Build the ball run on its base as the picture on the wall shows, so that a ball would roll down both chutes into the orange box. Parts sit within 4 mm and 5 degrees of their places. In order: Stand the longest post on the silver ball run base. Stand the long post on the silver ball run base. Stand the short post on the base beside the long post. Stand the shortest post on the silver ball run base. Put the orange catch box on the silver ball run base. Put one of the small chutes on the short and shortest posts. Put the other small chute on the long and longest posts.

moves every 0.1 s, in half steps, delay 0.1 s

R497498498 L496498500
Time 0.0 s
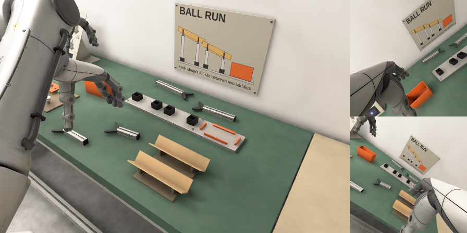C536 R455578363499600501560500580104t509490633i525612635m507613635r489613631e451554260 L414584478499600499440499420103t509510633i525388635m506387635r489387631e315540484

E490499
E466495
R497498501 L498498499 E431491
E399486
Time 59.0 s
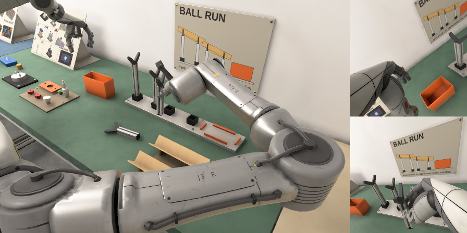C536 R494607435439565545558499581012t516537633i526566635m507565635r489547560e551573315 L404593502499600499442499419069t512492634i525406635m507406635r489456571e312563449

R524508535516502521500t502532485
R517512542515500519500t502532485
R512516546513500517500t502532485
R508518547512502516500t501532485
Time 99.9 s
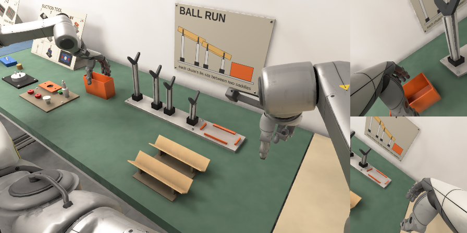C536 R558598359499600500558500581054t513516634i526586635m507586635r489543571e535550251 L419626497499600499451499413087t510501634i525397635m506397635r488397631e321577456

hold
hold
Lm500501500r500501500
Lt500497500i500504500m500504500r500505500
Lt501496500i500505500m500505500
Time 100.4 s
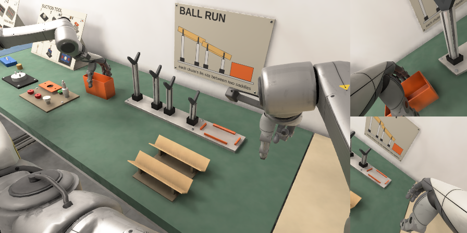C536 R558598359499600500558500581054t513516634i526586635m507586635r489544571e535550251 L420628496500600498450499413087t510501634i525398635m506398635r488397631e321578456

Li500505500m500505500r500505500
Lt501497500i500505500m500505500r500505500
Lt501496500i500505500m500505500r500505500
Li500505500m500505500r500505500
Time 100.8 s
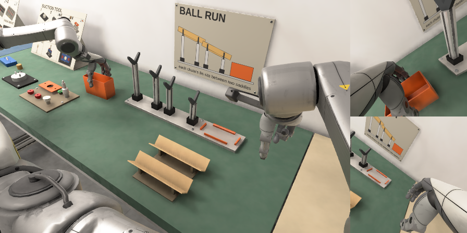C536 R558598359499600500558500581054t513516634i526586635m507586635r489544571e535550251 L420628496500600498450499413075t511496634i525405635m506404635r489404631e321578456

Lt501496500i500505500m500505500r500505500
Lt501496500i500505500m500505500r500505500
Lt501496500i500505500m500505500r500505500
Lt501496500i500505500m501505500r500505500
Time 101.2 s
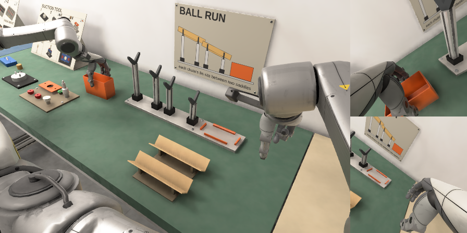C536 R558598359499600500558500581054t513516634i526586635m507586635r489543571e535550251 L420628496500600498450499413064t512491634i525411635m506411635r489411631e321578456

Lt501496500i500505500m501505500r500505500
Lt501495500i500505500m500505500r500505500
Lt501495500i500505500m500505500r500505500
Lt500498500i500501500m500501500r500505500
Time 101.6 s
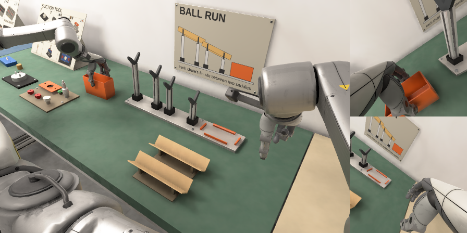C536 R558598359499600500558500581054t513516634i526586635m507586635r489544571e535550251 L420628496500600498450499413055t512488634i525416636m507416636r489416631e321578456

Lt501488499i500505499m500502499r500501500
Lt501479497i499509498m500504498r500502500
Lt502474496i499511498m500506498r500503499
Lt501476496i499512498
Lt502475496i499514498m500508499
Lt502475496
Lt501475496
Lt501475496
Lt501475496
L499480498t501475496
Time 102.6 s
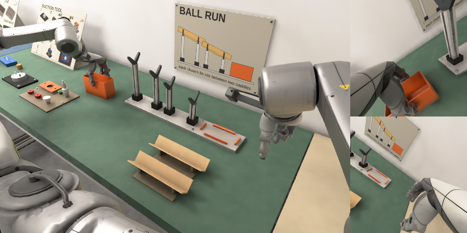C536 R558598359499600500558500581054t513516634i526586635m507586635r489543571e535550251 L420629496500600498450499413052t513486634i524417635m507417635r489417631e321578456

L499456496t501475496
L499442496t501475496
L500440497t501475496
L500448493t501475496
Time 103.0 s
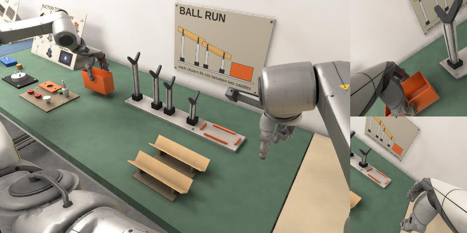C536 R558598359499600500558500581054t513516634i526586635m507586635r489543571e535550251 L420620496500600498451499413052t513486634i524418635m507417635r489417631e321575456

L501456484502504499500t501475496
L502464463502506499500t501475496
L504464442501506502500t501475496
L509466420501508502500t501475496
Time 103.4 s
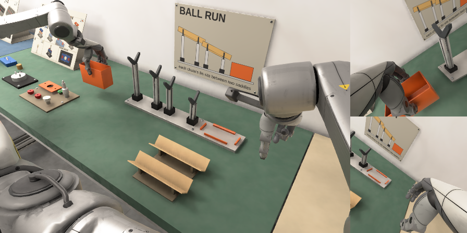C536 R558598359499600500558500581054t513516634i526586635m507586635r489543571e535550251 L420612491500600499448500414052t513486634i524418635m507417635r489417631e321572455

L517470407500508500500t501475496
L526476402500508500500t501475496
L532480407500508500500t501475496
L547484419500508500500t501475496
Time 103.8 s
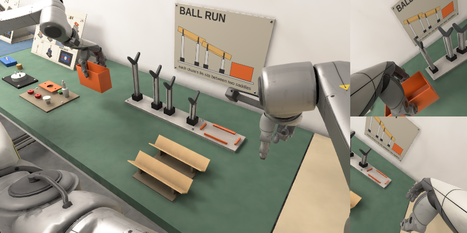C536 R558598359499600500558500581054t513516634i526586635m507586635r489543571e535550251 L424606473500600501444501417052t513486634i524418635m507417635r489417631e322568456

L557488434498504501500t501475496
L566494442t501475496
L569496442t501475496
L574496439t501475496
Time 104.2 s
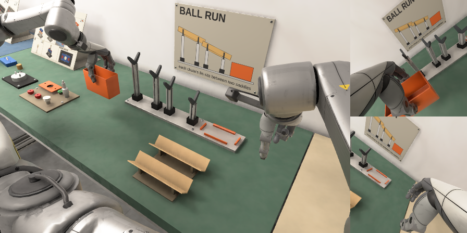C536 R558598359499600500558500581054t513516634i526586635m507586635r489544571e535550251 L436605459500600500442500419052t513486634i524418635m507417635r489417631e336569461

L579498435t501475496
L583498434t501475496
L586498432t500475496
L589496432t500475496
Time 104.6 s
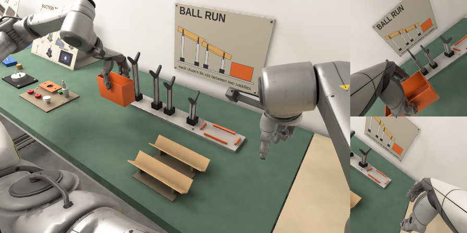C536 R558598359499600500558500581054t513516634i526586635m507586635r489544571e535550251 L453605446499600500442500419052t513486634i524418635m507417635r489417631e360570465

L589496432t500475496e623488487
L589498432t500475496i500513498e613468477
L586498432t500475496
L583496431t500475496e605474466
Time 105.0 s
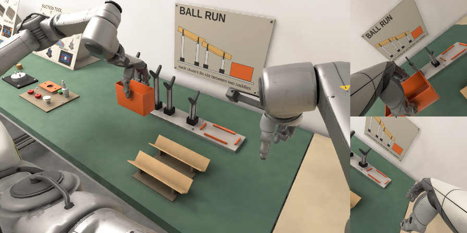C536 R558598359499600500558500581054t513516634i526586635m507586635r489544571e535550251 L472605432499600500442499419052t513486634i525418635m507417635r489417631e385566463

L581496431t500475496i499513498e598464458
L579498435t500475496
L577496439t500475496
L578492441t500475496
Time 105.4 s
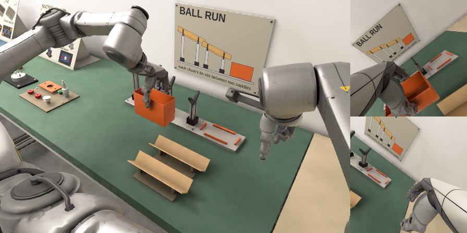C536 R558598358499600500558500581054t513516634i526586635m507586635r489543571e535551251 L490605418499600500442499419052t513486634i525418635m507417635r489417631e406560454

L576496442t500475496
L581500448t500475496
L591500458t500475496
L601504471t500475496
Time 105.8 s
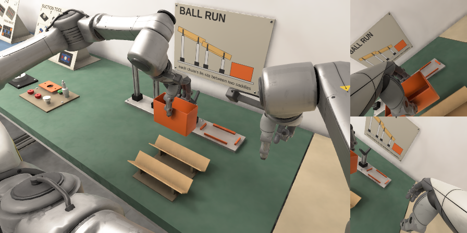C536 R558598359499600500558500581054t513516634i526586635m507586635r489543571e535551251 L507604406498600500442499419052t513486634i525418635m507417635r489417631e423558442

L604508481t500475496
L595512496t500475496
L584512508t500475496
L566512520t500475496
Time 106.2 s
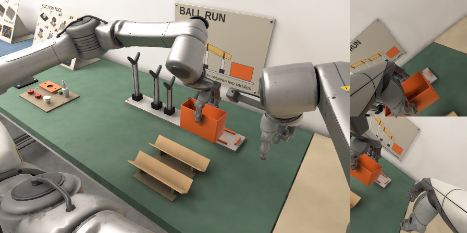C536 R558598358499600500558500581054t513516634i526586635m507586635r489543571e535551251 L528607403498600500442499419052t513486634i525418635m507417635r489417631e437559428

L549514531t500475496
L535520539t500475496
L528524544t500475496e511532494
L526530543t500475496
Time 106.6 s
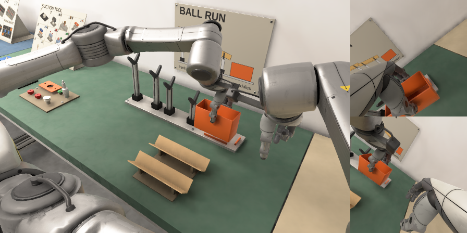C536 R558598359499600500558500581054t513516634i526586635m507586635r489544571e535551251 L539611409498600500442499419052t513486634i525418635m507417635r489417631e443562422

L526534543t500475496
L523538543t500475496
L522538541t500475496
L514526532t500475496
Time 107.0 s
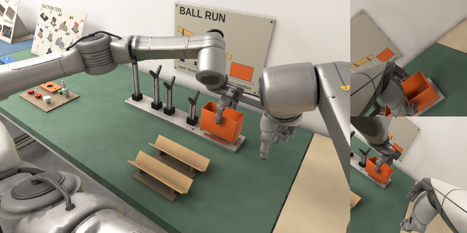C536 R558598359499600500558500581054t513516634i526586635m507586635r489543571e535550251 L545619417499600500442499419052t513486634i525418635m507417635r489417631e445567421

L505510516t500475496
Lt500475496
Lt500475496
Lt500475496
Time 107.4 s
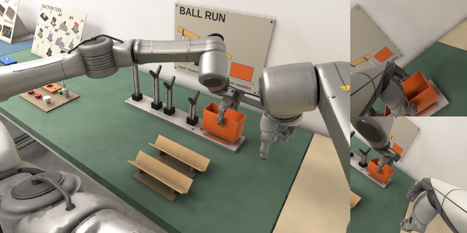C536 R558598359499600501558500581054t513516634i526586635m507586635r489543571e535550251 L546621420499600500442500419052t513486634i525418635m507417635r489417631e446570420

Lt500475496
L496498501t500475496
L492500506499500498500t500475496
L489502508t500475496
L492504506499498498500t500475496
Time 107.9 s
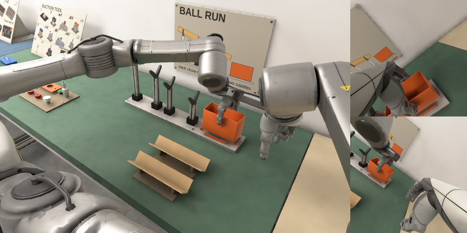C536 R558598358499600501558500581054t513516634i526586635m507586635r489543571e535550251 L546621420500600500442500419052t513486634i525418635m507417635r489417631e445570421

L494504502t500475496
L497506500t500475496
L496508501t500475496
L494508499t500475496
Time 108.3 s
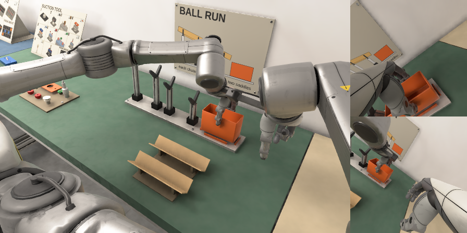C536 R558598359499600501558500581054t513516634i526586635m507586635r489544571e535550251 L545623421500600499442500418052t513486634i525418635m507417635r489417631e444571422

L494508499t500475496
L496506498t500475496
L497504500t500475496
Lt500475496
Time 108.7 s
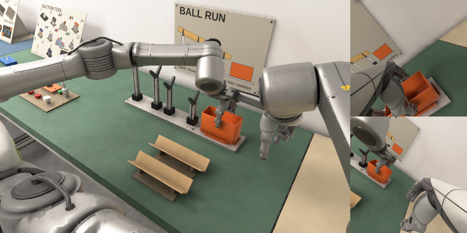C536 R558598359499600501558500581054t513516634i526586635m507586635r489544571e535550251 L545625421500600499442500418052t513486634i525418635m507417635r489417631e444572422

Lt500475496
Lt500475496i498513498
Lt500475496
L494500499t500484498i499509499m500505499r500502500
Lt500496500i500502500m500501500r500501500
Lt500501500i501500500m500499500r500499500
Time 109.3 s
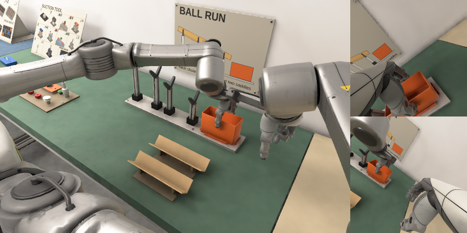C536 R558598358499600501558500581054t513516634i526586635m507586635r489544571e535550251 L545626421500600499442500418052t513486634i525418636m507417635r489417631e444572422

Li500499500
Lt500501500m500499500r500499500
Li500499500m500499500r500499500
L497498500t499503500i500497500m500496500r500496500
Lt499506500i500490500m500492500r500492500
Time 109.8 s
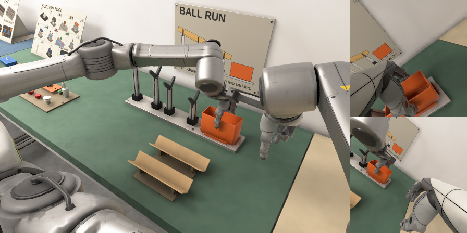C536 R558598359499600501558500581054t513516634i526586635m507586635r489543571e535550251 L545626421500600499442500418057t512488634i525415636m507415636r489415631e444572422

Lt499508500i500489500m500489500r500489500
Li500490500m499491500r500490500
Lt500503500
Lt500500499i500498500
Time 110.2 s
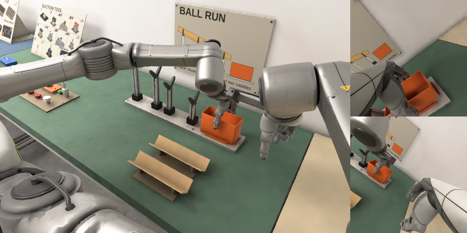C536 R558598359499600501558500581054t513516634i526586635m507586635r489543571e535550251 L545626421500600499442500418075t511496634i525404636m507404636r489404631e444572422

Lt500499500
hold
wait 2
L497490500
L496468501
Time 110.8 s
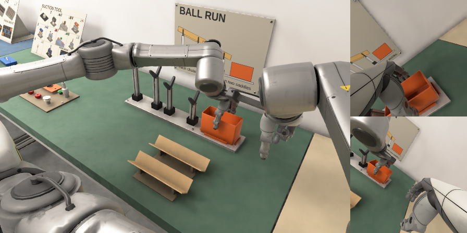C536 R558598359499600501558500581054t513516634i526586635m507586635r489543571e535550251 L545626421500600499442500418077t511496634i525402636m506403636r489402631e444572422

L496446501
L497436500
L497442500
L497466500
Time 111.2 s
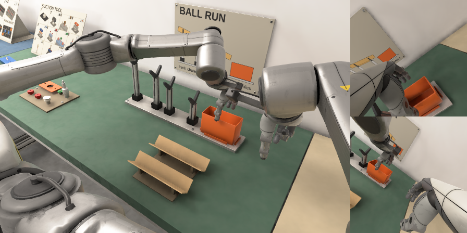C536 R558598359499600501558500581054t513516634i526586635m507586635r489543571e535550251 L545616421500600499442500418077t511496634i525402636m506403636r489402631e444567422

L497486500
hold
hold
L479492489
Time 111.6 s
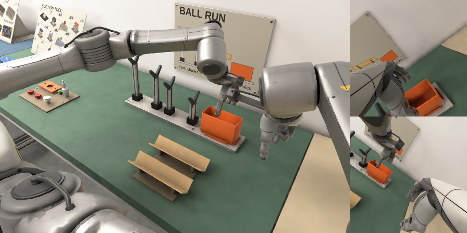C536 R558598359499600500558500581054t513516634i526586635m507586635r489544571e535550251 L545613422500600499442500418077t511496634i525402636m506403636r489402631e444565421

L460486478
L447484470
L442486464500502500500e476498531
L436488459
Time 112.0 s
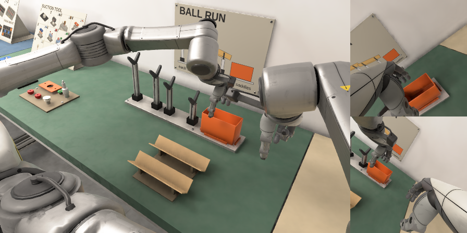C536 R558598359499600501558500581054t513516634i526586635m507586635r489543571e535550251 L538611417501600500442500418077t511496634i525402636m506403636r489402631e440563426

L433490455
L431494449
L432498444498500504500
L431508439
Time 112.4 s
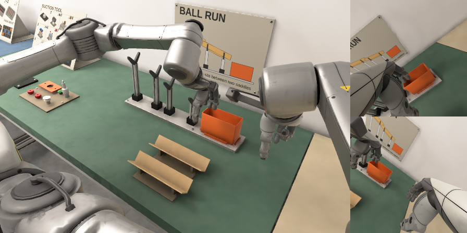C536 R558598359499600501558500581054t513516634i526586635m507586635r489543571e535551251 L524609407502600500442501419077t511496634i525402636m506403636r489402631e435562433

L431516439e494512509
L435528441
L443536445
L457544457
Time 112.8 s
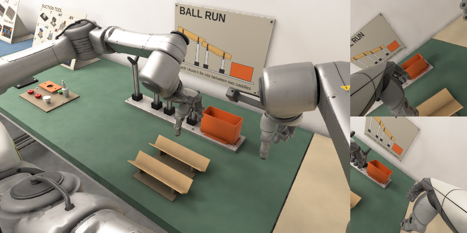C536 R558598359499600501558500581054t513516634i526586635m507586635r489544571e535550251 L511614395501600499442500419077t511496634i525402636m506403636r489402631e433563435

L471544469
L484546482
L490544490
L494528495
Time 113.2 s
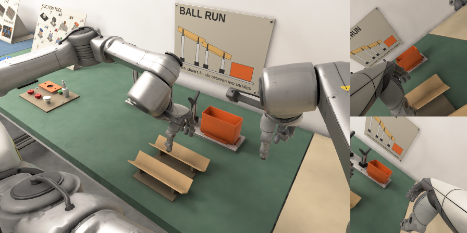C536 R558598359499600501558500581054t513516634i526586635m507586635r489543571e535550251 L506623390500600499442499419077t511496634i525402636m506403636r489402631e434567435

L496510498
hold
hold
L500512500
L502526499
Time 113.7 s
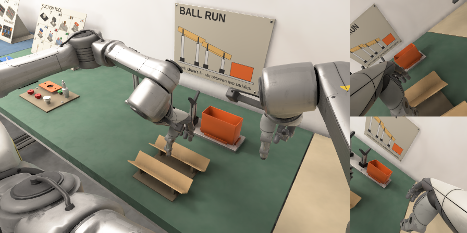C536 R558598359499600501558500581054t513516634i526586635m507586635r489543571e535550251 L506626389500600499442499419077t511496634i525402636m506403636r489402631e434569434

L503534498500502500500
L502532496e506528495
Re502500503 L499520498
hold
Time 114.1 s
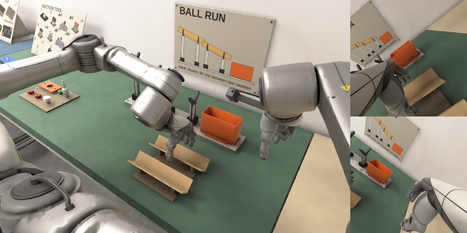C536 R558598359499600501558500581054t513516634i526586635m507586635r489544571e535551251 L507633389499600499441499419077t511496634i525402636m506403636r489402631e435573434

L497496500
hold
Lt500499500m500502500r500502500
Lt501495500i500503500m500505500r500505500
Lr500505500
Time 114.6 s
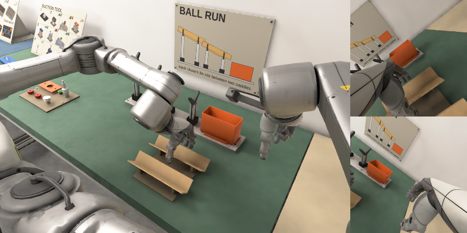C536 R558598359499600501558500581054t513516634i526586635m507586635r489543571e535550251 L507633389500600499441499419077t511495634i525402636m506403636r489402631e435574434

Lt501495500i500503500m500505500r500505500
Lt501496500i500503500m500505500r500505500
Lt501496500i500503500m500505500r500505500
Lt501496500i500504500m500505500r500505500
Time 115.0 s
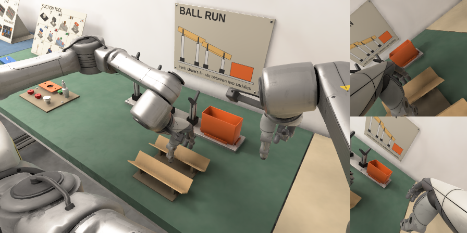C536 R558598359499600501558500581054t513516634i526586635m507586635r489543571e535550251 L507633389500600499441499419066t512490634i525406636m506409636r489409631e435573434

Lt501496500i500504500m500505500r500505500
Lt501496500i500504499m500505499r500505500
Lt501496500i500504499m500506499r500505500
Lt500501500i500505500m500502500r500501500
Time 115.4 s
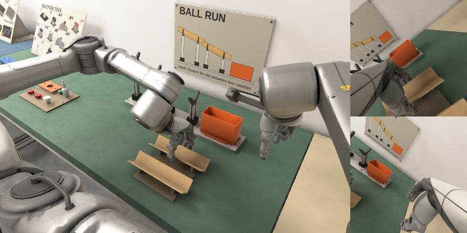C536 R558598359499600501558500581054t513516634i526586635m507586635r489543571e535550251 L507633389500600499441499419056t513485634i525411636m506415636r489415631e435573434

Li500505500m500499500r500499500
Li500505500m500499500
Li500505500
Lt500497500i500501500m500501500
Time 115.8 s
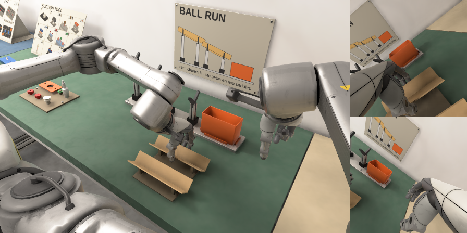C536 R558598359499600501558500581054t513516634i526586635m507586635r489543571e535550251 L507633389500600499441499419054t513486634i525416635m506416635r489415631e435573434

Lt501491500i499503500m500502500r500501500
Lt501486498i499505499m500504499r500502500
L497496500t501486498i499507499
L497484500t501486498i499510499m500505499r500503500
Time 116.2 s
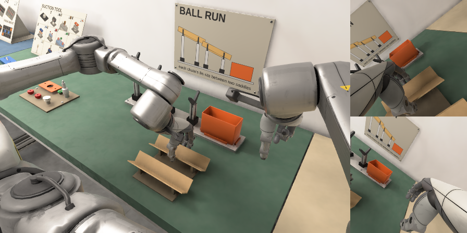C536 R558598359499600501558500581054t513516634i526586635m507586635r489543571e535550251 L507633389500600499441499419049t513483634i525417635m506417635r489415631e435573434

L499468498t500490499i500509499m500505500
L499454498t499490499i500510499r500502500
L499446498501500502500t499489499m500504500r500502500e500476497
L495444504502500503500t500487498i499509499m500504499
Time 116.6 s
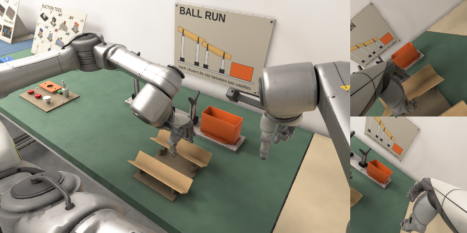C536 R558598359499600500558500581054t513516634i526586635m507586635r489544571e535550251 L507628389500600499441499419041t514479634i525422635m506421635r489418631e435570434

L494444509504500505500t500485498r500502500e496454495
L493446520504500505500t500485497r500502500e489440498
L492448529502500506500t499485497
L491456532502500506500t499485497r500502500
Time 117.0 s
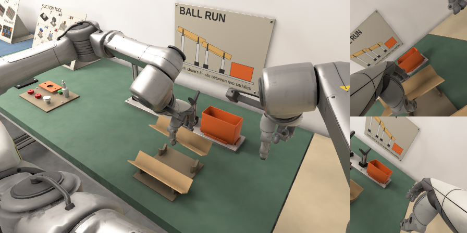C536 R558598359499600500558500581054t513516634i526586635m507586635r489544571e535550251 L507617391497600501441499419040t514479634i525422635m506422635r489420631e434561433

L491466527t499486497
L494480515501500502500t499486497
L496490505t499486497r500502499
Lt499486497
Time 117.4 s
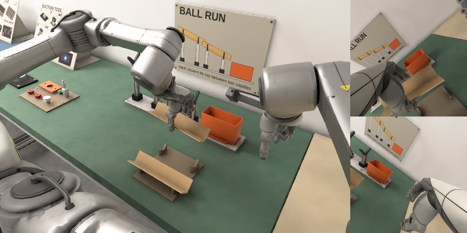C536 R558598359499600500558500581054t513516634i526586635m507586635r489544571e535550251 L505610396494600502441498419040t514479634i525422635m506422635r489420632e431556435

Lt498485498
L498498501t498485498r500501500
L496490508500498503500t498485498
L493478518t498485497
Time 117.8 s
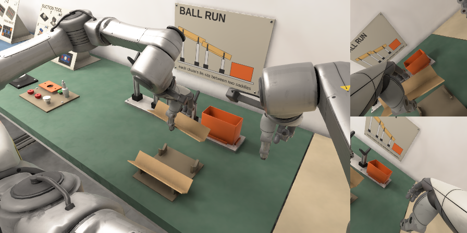C536 R558598359499600501558500581054t513516634i526586635m507586635r489544571e535550251 L506610396494600502441498419040t514479634i525423635m506423635r489421631e431556435

L493470523498498504500t498485497
L492468529498500504500t498485497
L494466532499498506500t497485497
L494468535498498507500t497485497
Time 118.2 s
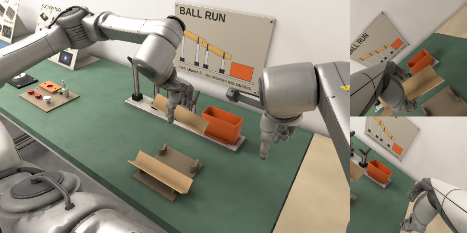C536 R558598359499600501558500581054t513516634i526586635m507586635r489543571e535550251 L505605401491600501442495419040t514479634i525423635m506423635r489420631e428553437

L495470539498498507500t497485497
L494474545498498507500t497485497
L493476550498498507500t497486497
L491478554498498507500t497486497
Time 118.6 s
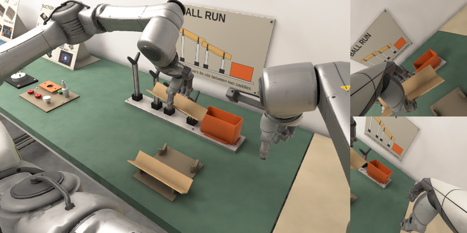C536 R558598359499600501558500581054t513516634i526586635m507586635r489543571e535550251 L504599409486599499444491418040t514479634i525423635m506423635r489420631e425550439

L491480557498498507500t497485497
L491480557498498507500t496485497
L494484558499498508500t496485497
L498490557499498508500t496485497
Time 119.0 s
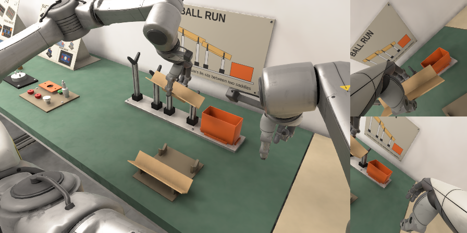C536 R558598359499600501558500581054t513516634i526586635m507586635r489543571e535550251 L503595420481598497445487417040t514479634i525423635m506423635r489420631e421549441

L507494555499498506500t496486497
L513498553500498503500t496486497
L520498553500498503500t496486497
L522500551t495485497
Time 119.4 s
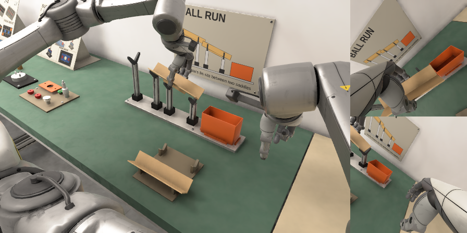C536 R558598359499600501558500581054t513516634i526586635m507586635r489543571e535550251 L504594432476597495447483417040t514479634i525423635m506423635r489420631e420549442

L521502544t495485497
L517508535500500500500t495486497
L512516526t495486497
L507526520t495486497
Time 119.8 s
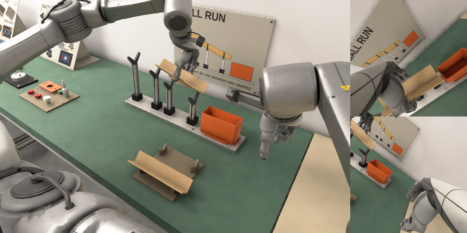C536 R558598359499600500558500581054t513516634i526586635m507586635r489543571e535550251 L509595442474596494448481417040t514479634i525423635m506423635r489420631e423551440

L504530515t495486497
L500530510t494486497
L498518504t494486497
L497506500t494486497
